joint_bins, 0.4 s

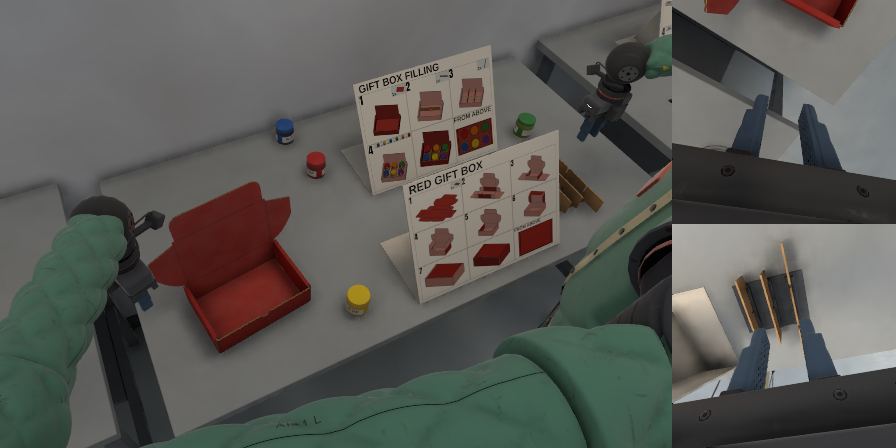R joints 90 116 -128 130 -116 62 -134, 280 -624 189, 0 0 -100, -45 -90 0, 30. L joints 95 56 -120 100 88 -64 -54, 757 388 252, 0 0 -100, -99 13 0, 30. Torso joints 921. Base. Camera 227 562 1076, 34 -50 -80, -80 -60 4

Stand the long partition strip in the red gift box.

126 125 125 126 125 122 131 70 128 128 127 128 128 129 128 70 129 128 128 128
